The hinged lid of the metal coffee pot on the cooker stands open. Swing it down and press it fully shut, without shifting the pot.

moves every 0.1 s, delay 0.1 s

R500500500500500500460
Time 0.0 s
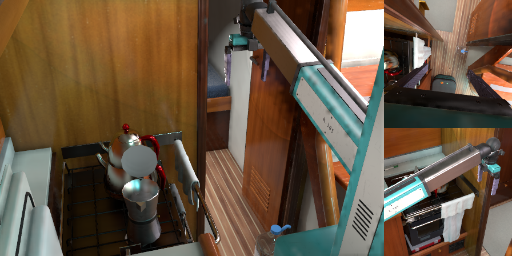C530 R548641578500600500597500524128e555578554

R492500493500501500460
R481499482500501501460
R469499470501502502500
R462499463501503502500
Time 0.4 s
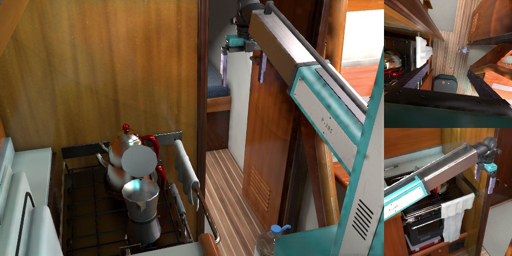C530 R541641571499600501597501523109e550578547

R459498460501503502460
R458498460501503503460
R458499460500503503460
R458500460500502502460
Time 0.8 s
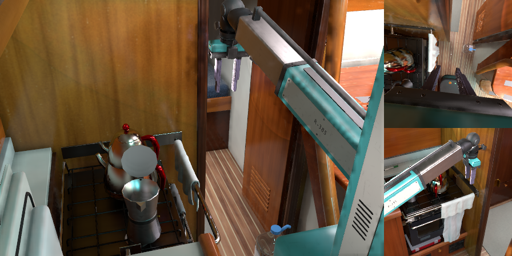C530 R524641554496600503598504518029e537578531

R457500460500502502471
R457499459500502502500
R458499459500502502500
R458500460
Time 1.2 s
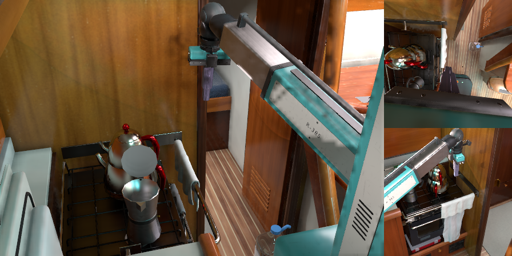C530 R506641537494600504599506515000e523578515

R458500460500501502500
R458500460500502502500
R458500459
R458500459500501501500
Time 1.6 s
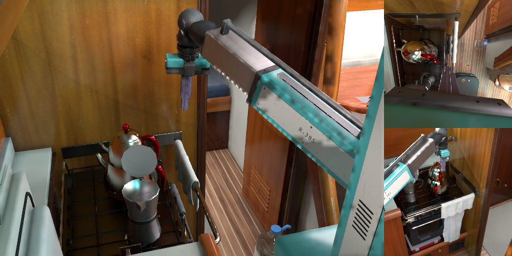C530 R488641521492600504599507513000e509578499

R458501460
R459501460500501501500
R459502460
R458503460
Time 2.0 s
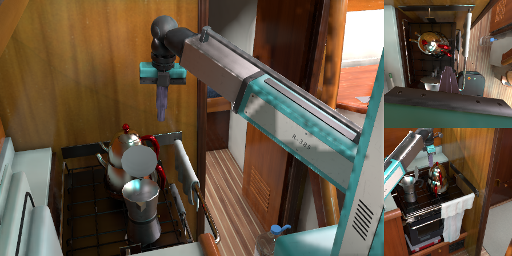C530 R471641504492600505599507512000e495579485

R463503464
R471502471
R482501482
R492501493
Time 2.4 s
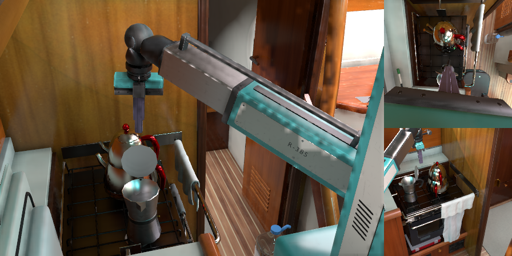C530 R458642492492600505599507512000e484580474

hold
R500500500
R500500500500500501500
hold
